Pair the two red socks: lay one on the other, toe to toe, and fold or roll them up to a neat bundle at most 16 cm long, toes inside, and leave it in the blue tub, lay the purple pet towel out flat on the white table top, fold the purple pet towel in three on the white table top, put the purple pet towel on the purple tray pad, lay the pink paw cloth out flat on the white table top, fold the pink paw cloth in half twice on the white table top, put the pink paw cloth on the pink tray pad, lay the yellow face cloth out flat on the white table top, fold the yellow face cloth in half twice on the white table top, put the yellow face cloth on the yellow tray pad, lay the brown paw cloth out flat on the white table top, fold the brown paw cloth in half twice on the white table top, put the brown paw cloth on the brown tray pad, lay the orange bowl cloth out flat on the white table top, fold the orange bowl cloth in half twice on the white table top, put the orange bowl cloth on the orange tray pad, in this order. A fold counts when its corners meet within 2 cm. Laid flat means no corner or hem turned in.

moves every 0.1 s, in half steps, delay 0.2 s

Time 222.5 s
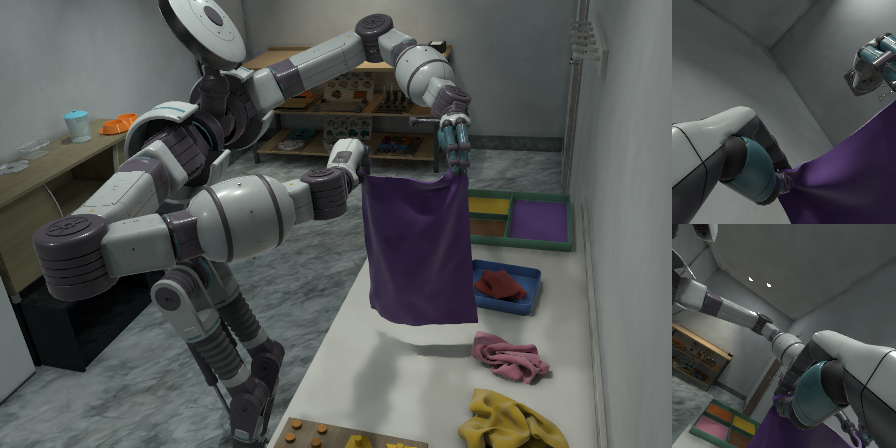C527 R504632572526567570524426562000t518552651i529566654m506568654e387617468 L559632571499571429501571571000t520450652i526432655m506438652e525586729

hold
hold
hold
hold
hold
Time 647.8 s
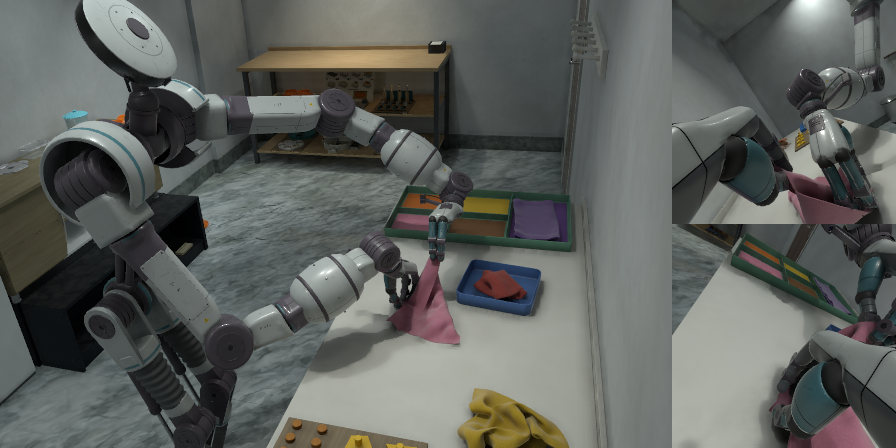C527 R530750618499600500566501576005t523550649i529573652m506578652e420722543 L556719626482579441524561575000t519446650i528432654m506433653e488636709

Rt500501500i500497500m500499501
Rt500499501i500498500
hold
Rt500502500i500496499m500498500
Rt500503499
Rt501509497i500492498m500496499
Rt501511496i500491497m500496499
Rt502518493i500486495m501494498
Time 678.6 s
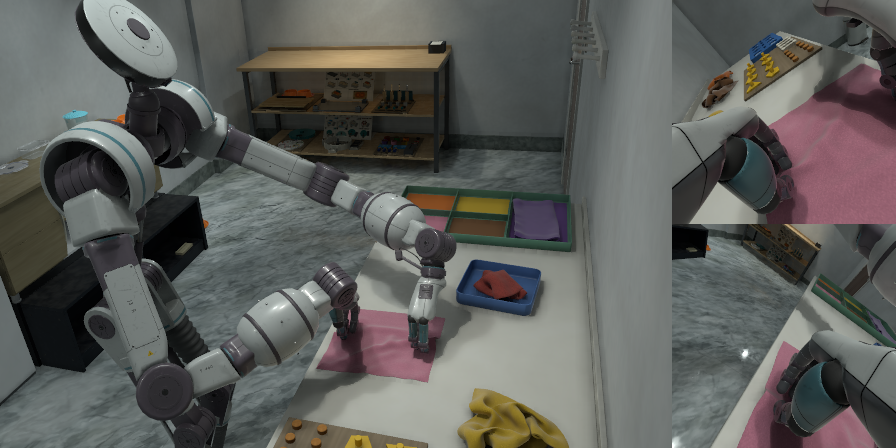C527 R489750584499600499527501596008t523548650i529575653m506578653e395717498 L538750571500600500528500596004t523450649i530428652m506423652e480683680

Rt501508498i500494499m500496500 Lt500492498m500504500
Rt501511497i500492498m500496499 Lt500493498i499507498
Rt502516494i500488496m500494498 Li499508498m500502500
Rt502513495m500495498 Lt500494498m500502500
Rt502514495i500488496m500495499 Lt501490496i500511497m500503499
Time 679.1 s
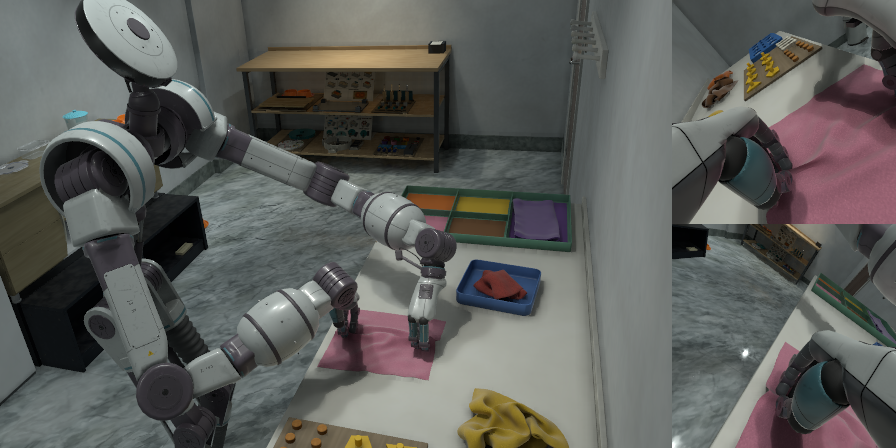C527 R489750584499600498527502596000t523554649i530571652m506572652e395717498 L539750571500600500528500596000t523447649i530428652m506429652e480683680

Rt502513495 Lt501490497
Rt502515493i499485495m500496499 Lt501485494i500514495m500504498
R500504500t502515494m500496499 Lt502482493i499515495m500505499
Rt502517493i499484494 Lt502481492i499516494
Ri500484494m500496499 Li499517494m501504499
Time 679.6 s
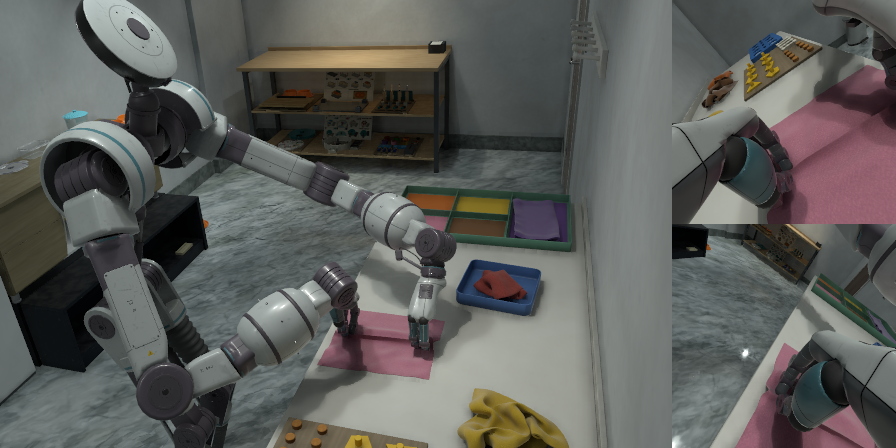C527 R489750584499600498527502596000t522555649i529571653m506568651e395717498 L538750570500600500528500596000t523447649i530429653m506432651e480683680

Rt502518492i500483494 Lt502480492m501504499
Rm501495499 Lt502480491i500518493
Rt502519492 Lt502479491m500505498
Ri499483493 Li500519493m500505498
Ri499482493m500495498
Rt503520491
Rm500494497 Lt502478490m500505498
Li499519492
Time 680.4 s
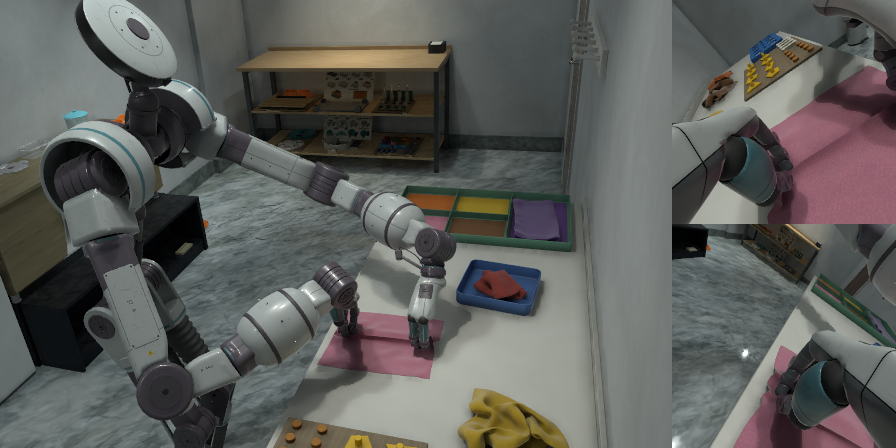C527 R489750584500600499527502596000t522555650i529570654m506567652e395717498 L538750570500600500528500596000t523447650i530429654m506434652e480683680

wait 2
R500498500 L500496502e505490503
R500488498 L502486502
R500474500 L502472502
R500464500 L500464500
R500456500 L500456498
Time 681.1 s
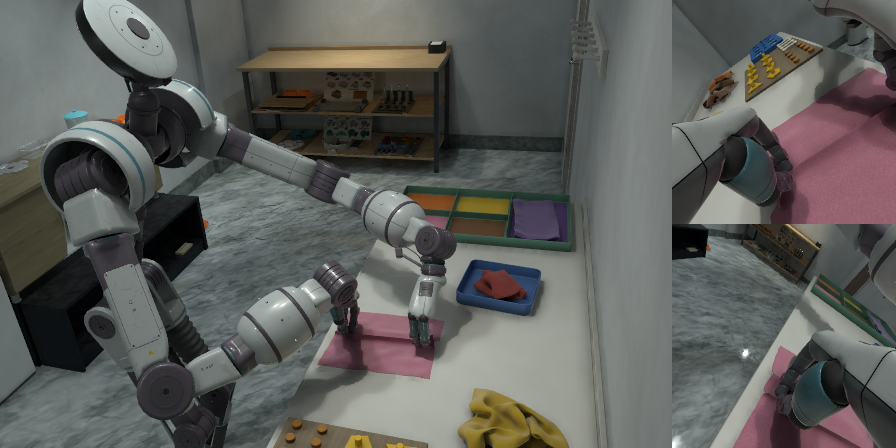C527 R489747584499600498528502596000t522556650i529570654m506566652e396716497 L539747571500600500528500596000t523447650i529429654m506435652e481681681

R499456496 L499454496
R501456494 L499456492
R501454492 L500456490
R500454490 L498456490
R500454490 L498454488
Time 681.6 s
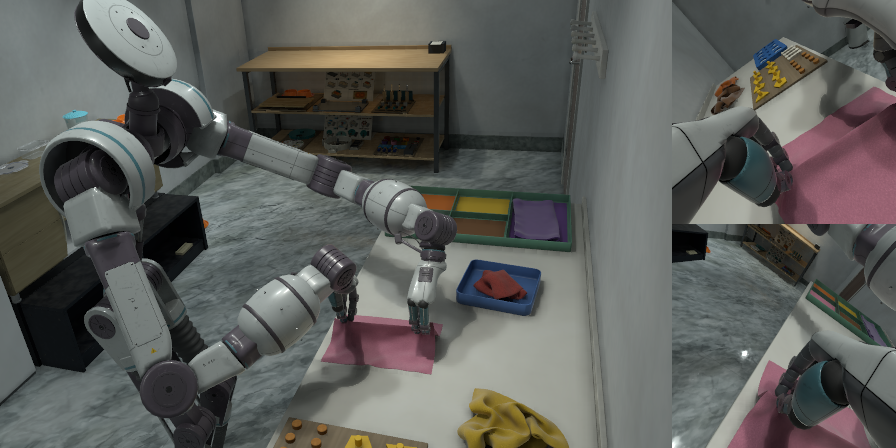C527 R489735583500600498527502596000t522556650i529570654m506566652e399714496 L539735569500600500528500596000t523447650i529429654m506435652e483677682

R500454488 L500454488e514478498
R498456488 L500456488
R498456486 L498458488
R500456486 L498454486
R500458486 L500456486
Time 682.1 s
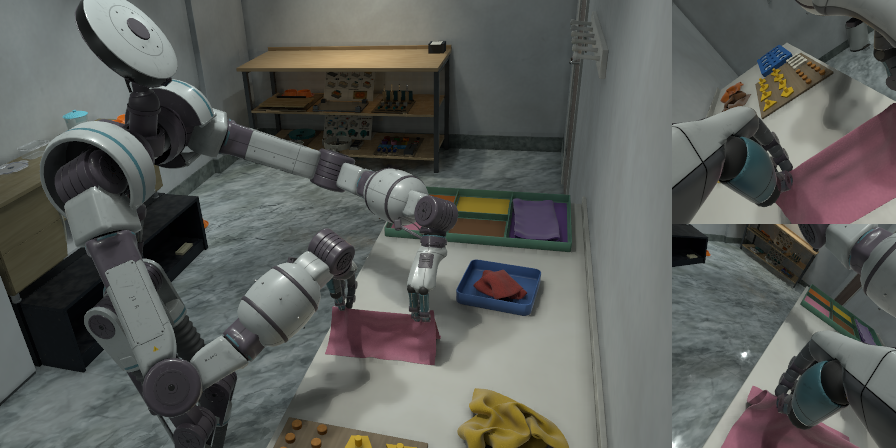C527 R489723580500600498527502596000t522556650i529570654m506566652e403710493 L538723566500600500528500596000t523447650i529429654m506435652e486672682

R498464488 L500464486
R500470490 L498470488
R501478492 L498478490
R499490496 L499490496
hold
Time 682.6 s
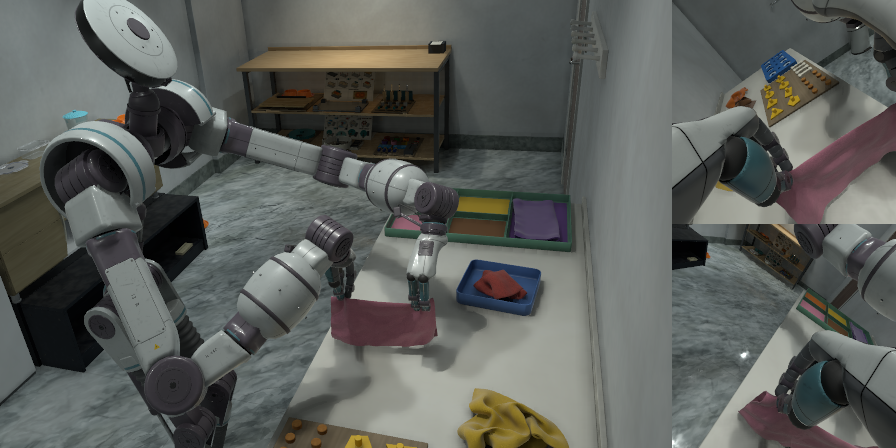C527 R489714577500600498527502596000t522556650i529570654m506566652e406707490 L538714563500600500528500596000t523447650i529429654m506435652e488668680

R500500500
L500500500
R500500500
hold
hold
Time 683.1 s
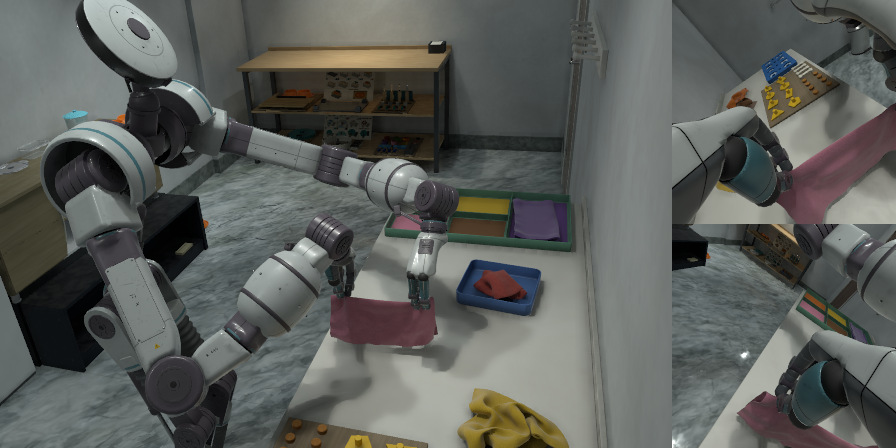C527 R489714577499600498527502596000t522556650i529570654m506566652e406707490 L538714563500600500528500596000t523447650i529429654m506435652e488668679

hold
hold
hold
hold
hold
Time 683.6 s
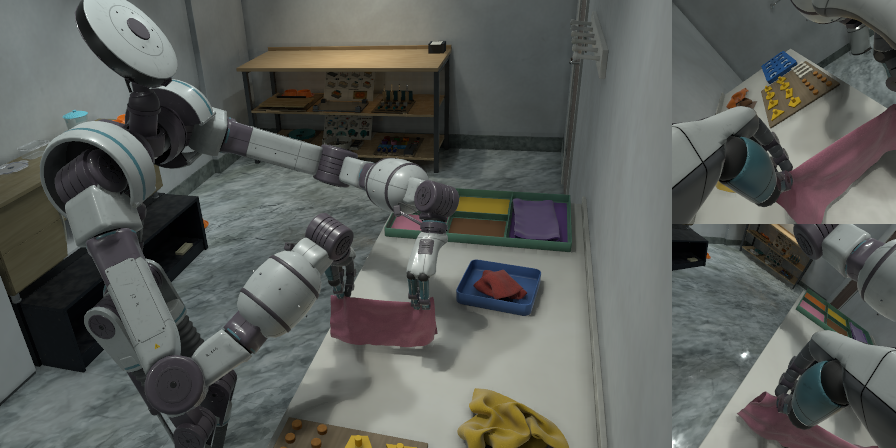C527 R489714577499600498527502596000t522556650i529570654m506566652e406707490 L538714563500600500528500596000t523447650i529429654m506435652e488668679

hold
hold
hold
hold
hold
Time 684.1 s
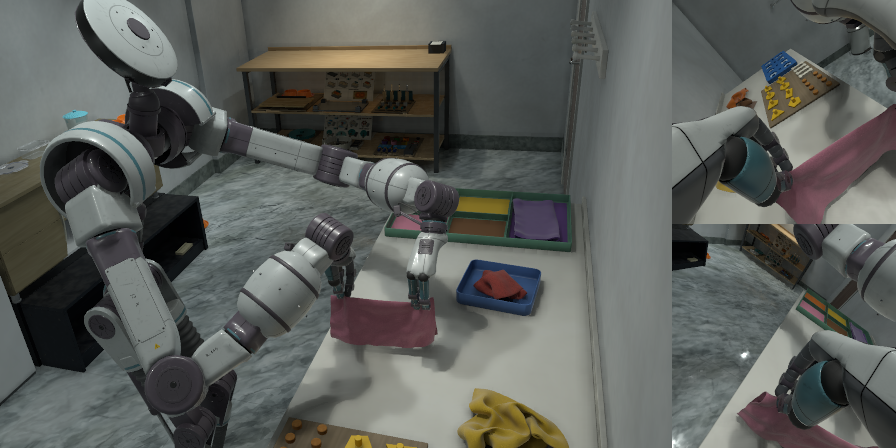C527 R489714577499600498527502596000t522556650i529570654m506566652e406707490 L538714563500600500528500596000t523447650i529429654m506435652e488668679

R501506506 L501504506
R504510513 L504510513
R506516521 L506518523
R507520527 L509522529e495502519
R508524533 L510524533
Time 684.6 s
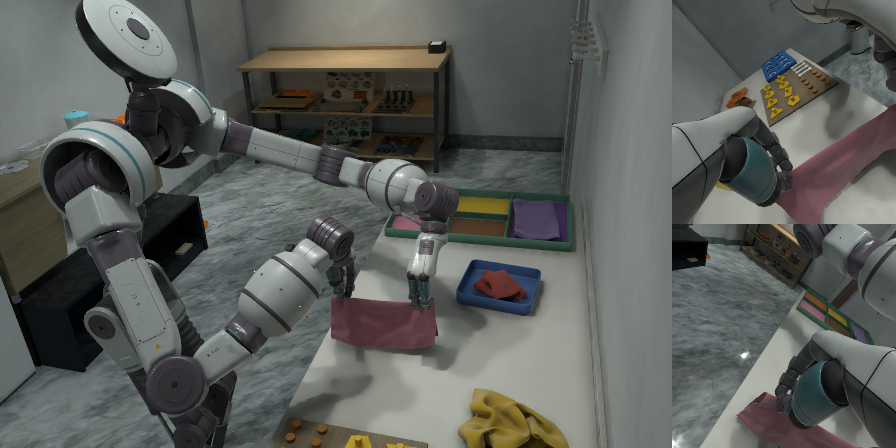C527 R489716579499600498527502596000t522556650i529570654m506566652e407708492 L539716565500600500528500596000t523447650i529429654m506435652e487669681

R510524535498500500500 L510522535498500500500
R510524537 L509524537
R512522536498500500500 L511522539496500501500
R511522539496500501500 L510522537
R510520537 L511524539498500502500
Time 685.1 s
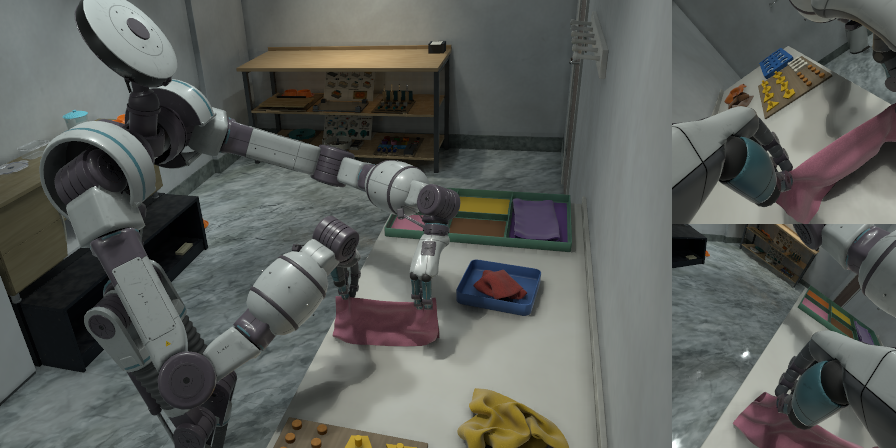C527 R492722588498600497527503596000t522556650i529570654m506566652e410711499 L541722574500600498528502596000t523447650i529429654m506435652e484671687

R510522537496500499500 L512524536496500503500
R510524535 L512526536496500501500
R510526535496500501500 L510528535496500501500
R510526535 L510526535
R510524537496500501500 L510526535496500501500e491504520
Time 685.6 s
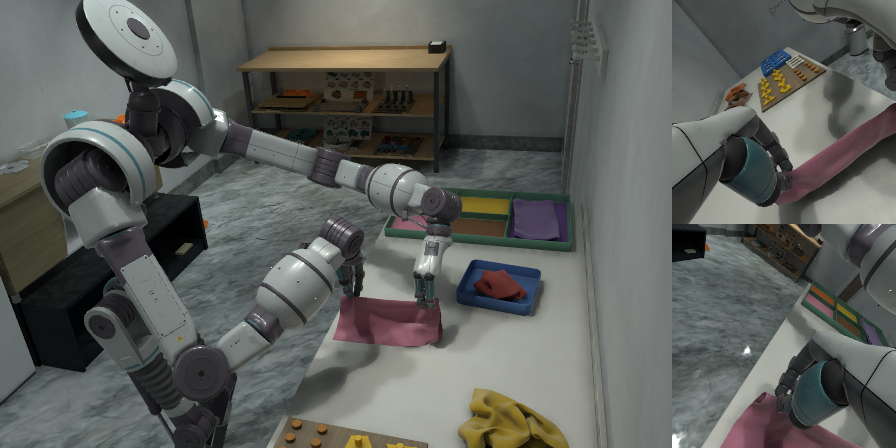C527 R495728598498600493527507596000t522556650i529570654m506566652e414713506 L544728584499600495528505596000t523447650i529429654m506435652e481674693

R508528535496500501500 L510528535496500501500
R508526535496500501500 L510526535496500501500
R508528535496500501500 L510528533496500501500
R510526535496500501500 L510528533496500501500
R510528533496500501500 L510528533496500503500
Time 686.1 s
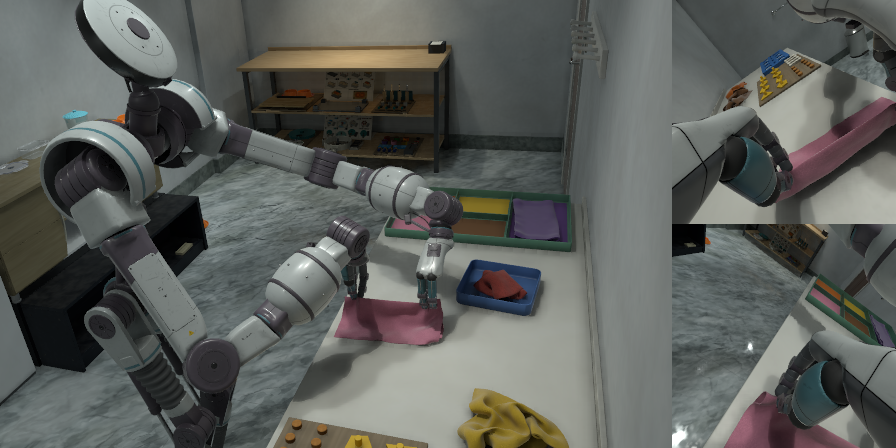C527 R497735607496599490527511596000t522556650i529570654m506566652e418714514 L547735593498600492528509596000t523447650i529429654m506435652e478677697

R510528535496500501500 L510528535496500503500
R510528535496500499500 L510528535494500501500
R510528535494500499500 L510528535494500501500
R508526533494500501500t503520491i500481492 L510528537496500501500
R508522533496500501500 L510524535496500501500i500520492
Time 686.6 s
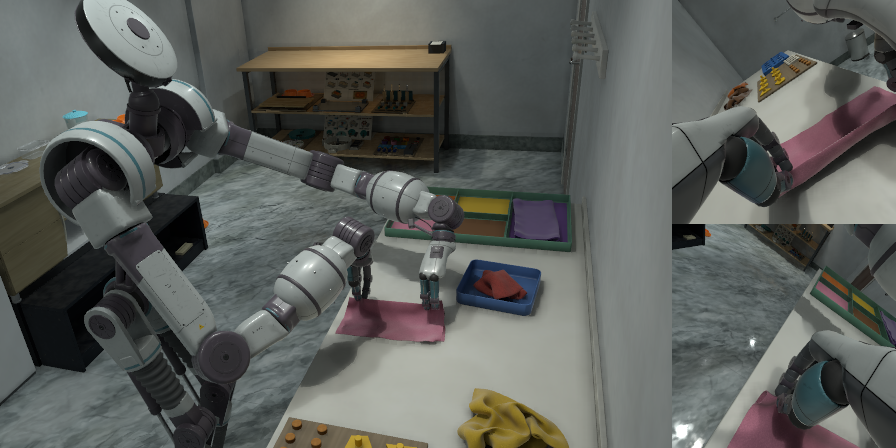C527 R500743615496599485527515595000t522556650i529570654m506566652e422715522 L549743602496599487528514595000t523447650i529429654m506435652e475680700

R507522529496500501500 L507524531496500501500
R506518525m501494498 L506520523496500501500
R505512519498500500500 L507514517t502477490m501505498
hold
R500502502t502518492
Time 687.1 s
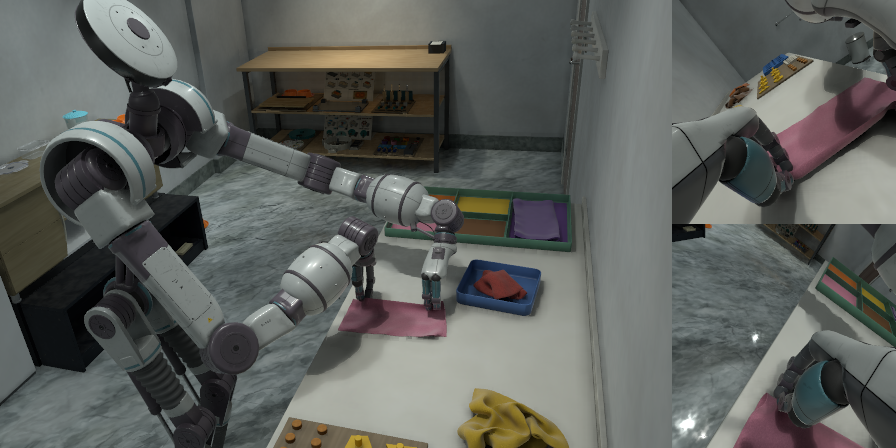C527 R502748623494598482527519594000t523558649i531566653m506566653e425716529 L551748609495599483528517595000t523447650i529429654m506435652e473682701

Rm500493497
L500500500
Rt502519491
R500500502t502515493i498486494m500495497 L500500502t501480492i500518493m500504498
R501498504t500504499i499493498m500499499 L501500504t500492497i500511497m499500500
